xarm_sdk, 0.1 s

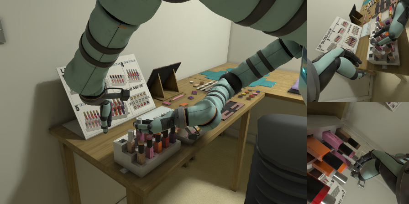R 517 86 139, 94 -28 -19, 29 96 1, 12, tips 12 26 104, 17 51 106, 4 51 106. L 567 195 173, 0 0 -100, -46 89 0, 21, tips 13 -22 104, 18 -56 105, 4 -56 105. Base. Camera 224 652 466, 37 -85 -37, -92 -40 0
right.set_servo_cartesian([516.8, 86.1, 139.0, 177.5, 78.7, 160.9])
right.set_gripper_position(128)
right.move_thumb(12.1, 26.3, 104.1)
right.move_index(17.5, 50.8, 105.5)
right.move_middle(4.0, 51.3, 105.5)
left.set_servo_cartesian([566.6, 194.6, 173.2, 180.0, -0.1, -152.9])
left.set_gripper_position(225)
left.move_thumb(12.8, -22.3, 104.3)
left.move_index(18.2, -56.4, 105.1)
left.move_middle(3.7, -56.1, 105.4)
base.move(0.0, 0.0, 0.0)

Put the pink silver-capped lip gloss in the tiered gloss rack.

right.set_servo_cartesian([516.8, 86.5, 136.6, 177.6, 78.8, 161.0])
right.set_gripper_position(0)
right.move_thumb(13.4, 43.2, 98.1)
right.move_index(17.0, 40.6, 102.1)
right.move_middle(4.1, 44.3, 102.5)
left.set_servo_cartesian([566.7, 194.4, 173.2, 179.9, -0.1, -152.9])
left.set_gripper_position(228)
left.move_thumb(13.0, -22.7, 104.5)
left.move_index(18.1, -56.5, 105.2)
left.move_middle(3.8, -56.4, 105.6)
